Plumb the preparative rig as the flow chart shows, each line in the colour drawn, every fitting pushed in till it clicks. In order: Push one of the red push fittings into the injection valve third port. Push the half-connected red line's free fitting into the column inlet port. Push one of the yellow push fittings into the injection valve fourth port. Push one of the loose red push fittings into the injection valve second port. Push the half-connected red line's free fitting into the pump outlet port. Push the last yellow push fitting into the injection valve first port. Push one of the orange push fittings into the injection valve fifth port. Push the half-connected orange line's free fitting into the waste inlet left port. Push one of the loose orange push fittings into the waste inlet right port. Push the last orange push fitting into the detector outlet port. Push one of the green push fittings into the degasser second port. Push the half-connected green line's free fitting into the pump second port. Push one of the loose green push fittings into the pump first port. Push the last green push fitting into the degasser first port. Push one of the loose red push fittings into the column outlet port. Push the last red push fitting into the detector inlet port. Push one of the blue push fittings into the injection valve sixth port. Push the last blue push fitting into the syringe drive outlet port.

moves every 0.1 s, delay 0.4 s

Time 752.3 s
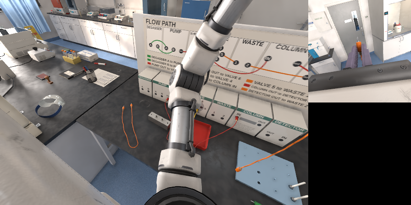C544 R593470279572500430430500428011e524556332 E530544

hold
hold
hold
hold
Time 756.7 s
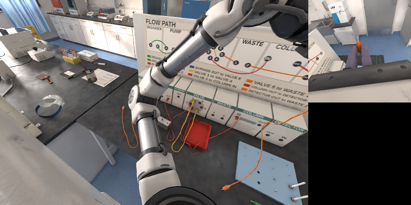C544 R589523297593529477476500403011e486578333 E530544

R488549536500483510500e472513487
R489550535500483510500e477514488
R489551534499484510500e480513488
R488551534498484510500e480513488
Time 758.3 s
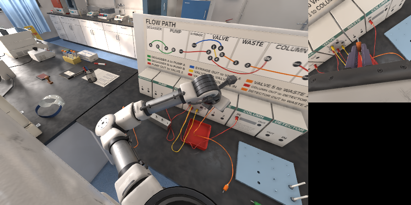C544 R571606355552574542563500422011e460601318 E530544

R500547531494485505500e520509508
R501543529494487504500e519510507
R503536525496491503500e518509506
R506529520498495502500e515508504
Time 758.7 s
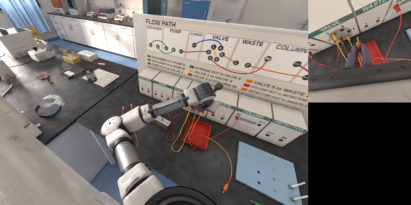C544 R568626369535582545579500439011e465606320 E530544

R507521514e510507502
R506515510e507505501
R503508505
hold
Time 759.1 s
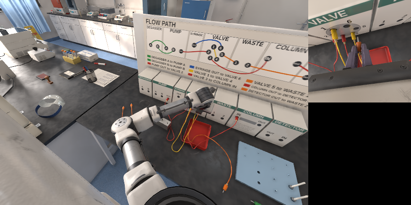C544 R569642379525587543587500450011e472609323 E530544

hold
hold
hold
hold
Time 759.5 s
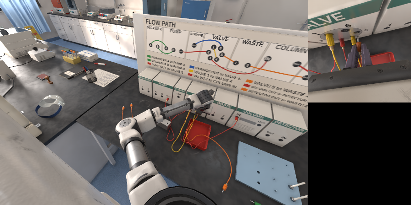C544 R571646382525587544587500450011e474611323 E530544

hold
hold
hold
hold
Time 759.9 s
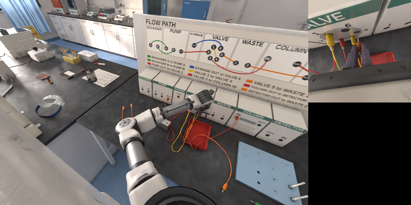C544 R571646382525587544587500450011e474611323 E530544

hold
R502500504
R504500506
R504499507
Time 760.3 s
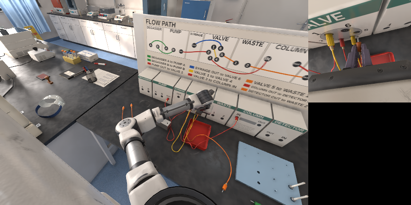C544 R571646382525587544587500450011e474611323 E530544

R504499507
R504499507
R504500507
R504500508500500499500
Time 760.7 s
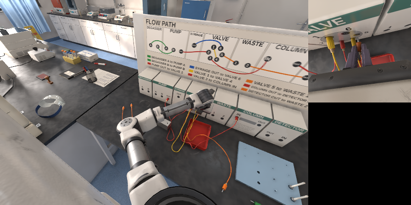C544 R572646384525587543587500450011e475610324 E530544

R505500509
R505500509
R506500510
R505500508
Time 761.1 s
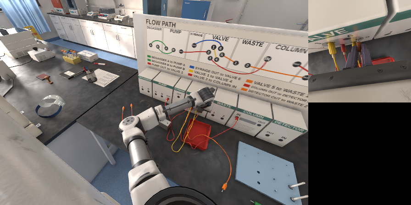C544 R573646387525587543587500450011e478610325 E530544

hold
R502500505
R501500502
hold
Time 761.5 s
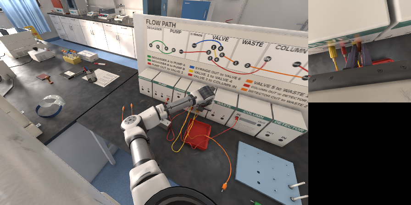C544 R574646388524588541587500450011e480610326 E530544

R501500502
hold
hold
hold
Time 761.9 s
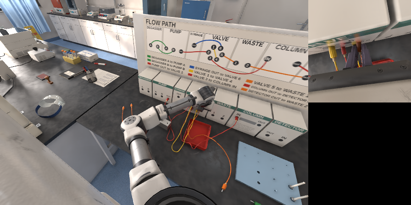C544 R574646388525587543587500450011e479610325 E530544

hold
hold
hold
hold
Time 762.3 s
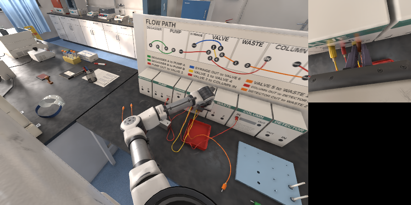C544 R574646388525587543587500450011e479610325 E530544

hold
hold
hold
hold
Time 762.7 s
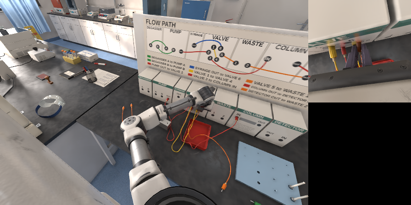C544 R574646388525587543587500450011e479610325 E530544

hold
hold
hold
hold
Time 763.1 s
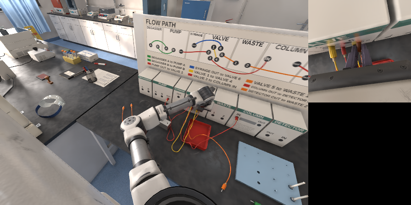C544 R574646388525587543587500450011e479610325 E530544

hold
hold
R501500501501500500515
hold
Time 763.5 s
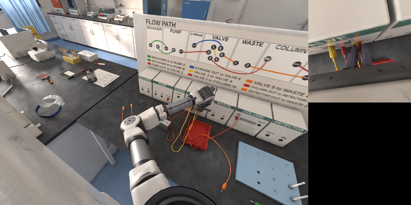C544 R574646388525587543587500450011e479610325 E530544

hold
hold
hold
R500500500
R500499500
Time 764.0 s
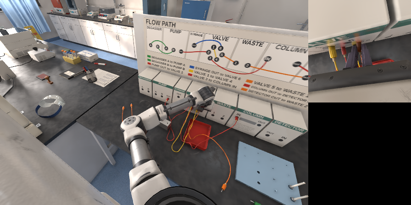C544 R574646388525587543587500450012e479610325 E530544

R498492496e496494501
R495484491e491491500
R496480487500503500500
R500481485500508500500
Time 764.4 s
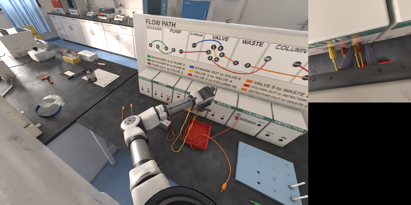C544 R574646388525587543587500450026e479610325 E530544

R504488484500513500500
R506496483500517500500
R506501482500520500500
R506501481499520500500
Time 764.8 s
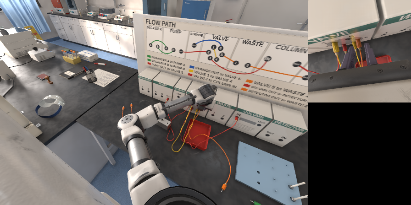C544 R573639383527586542584500446026e475607325 E530544

R507500481499520500500e493499497
R507500481500520500500e494498498
R506501482500519500500e495499498
R506501481500519500500
